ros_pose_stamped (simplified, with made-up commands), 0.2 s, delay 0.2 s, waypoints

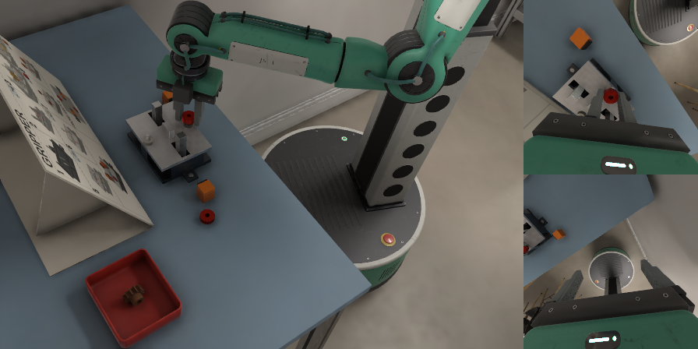R 495 -80 217, 0 0 -100, 0 -100 0, 110. L 549 206 74, 0 1 -100, -86 50 0, 27. Base. Camera 691 951 889, -24 -57 -79, -96 24 12
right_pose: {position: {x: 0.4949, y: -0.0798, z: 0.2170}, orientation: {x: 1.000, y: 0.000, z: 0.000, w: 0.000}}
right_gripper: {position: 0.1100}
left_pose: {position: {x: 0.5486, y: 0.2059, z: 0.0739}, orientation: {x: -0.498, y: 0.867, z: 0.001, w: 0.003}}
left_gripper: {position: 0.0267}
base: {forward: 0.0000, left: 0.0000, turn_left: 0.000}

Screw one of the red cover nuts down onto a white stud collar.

right_pose: {position: {x: 0.4949, y: -0.0807, z: 0.2168}, orientation: {x: 1.000, y: 0.000, z: 0.000, w: 0.000}}
left_pose: {position: {x: 0.5478, y: 0.2042, z: 0.0748}, orientation: {x: -0.032, y: 0.999, z: 0.003, w: 0.000}}
left_gripper: {position: 0.0004}
base: {forward: 0.0000, left: 0.0003, turn_left: 0.000}
